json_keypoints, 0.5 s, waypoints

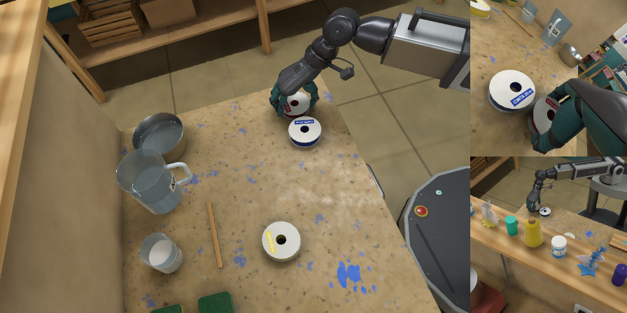R 615 -343 19, 0 0 -100, 100 0 0, 74, tips 15 3 122, 22 92 122, 4 93 123, -13 88 120, -28 87 105. Camera 764 204 712, 5 -54 -84, -96 20 -18
{"arm": {"points": [614.4, -343.0, 139.0, 567.5, -343.3, 19.0, 661.6, -343.2, 19.1], "thumb": [15.2, 3.3, 122.3], "index": [21.7, 92.3, 122.2], "middle": [4.1, 92.7, 122.9], "ring": [-12.8, 88.3, 119.6], "little": [-28.0, 87.2, 104.9]}}

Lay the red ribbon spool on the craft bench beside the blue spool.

{"arm": {"points": [613.6, -343.3, 150.0, 562.4, -343.6, 29.9, 665.2, -343.4, 30.1], "thumb": [15.3, -3.0, 122.3], "index": [22.0, 97.5, 120.9], "middle": [4.1, 98.9, 122.8], "ring": [-12.8, 95.2, 119.6], "little": [-28.1, 93.2, 102.6]}}
